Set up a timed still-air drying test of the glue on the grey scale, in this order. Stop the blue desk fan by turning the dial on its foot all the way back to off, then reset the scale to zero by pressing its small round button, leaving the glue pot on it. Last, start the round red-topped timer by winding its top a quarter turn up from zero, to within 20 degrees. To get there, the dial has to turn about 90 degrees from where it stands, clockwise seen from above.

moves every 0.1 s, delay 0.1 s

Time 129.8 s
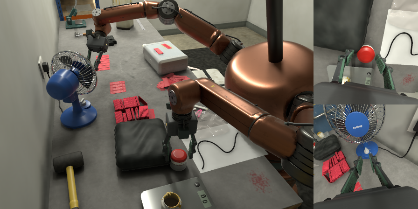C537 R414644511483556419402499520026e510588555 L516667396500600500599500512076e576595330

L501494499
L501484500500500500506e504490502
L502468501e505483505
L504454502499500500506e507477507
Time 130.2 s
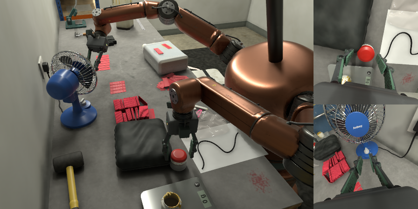C537 R414644511483556419402500520026e510588555 L516664396500600501599500512084e577592330

L515447505
L529448508
L543458512
L549470513
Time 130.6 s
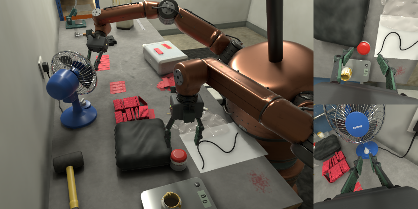C537 R414644511483556419402500520026e510588554 L520649397499600500599501512088e581586331

L544481512e522486497
L533489509
L519495505
hold
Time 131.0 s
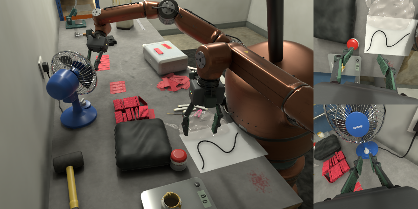C537 R414644511483556419402500520026e510588554 L535640401499600500599501512088e589581330

hold
hold
hold
hold
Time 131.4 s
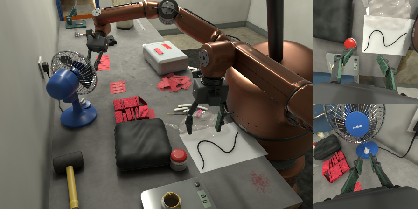C537 R414644511483556419402500520026e510588554 L536639401500600500599500512088e589581330

hold
hold
hold
hold
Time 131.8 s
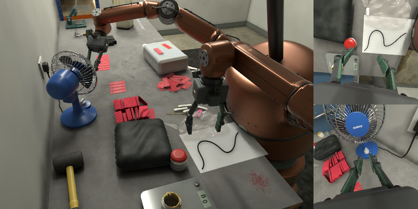C537 R414645511483556419402500520026e510588554 L536640401500600500599500512088e589581330

hold
hold
hold
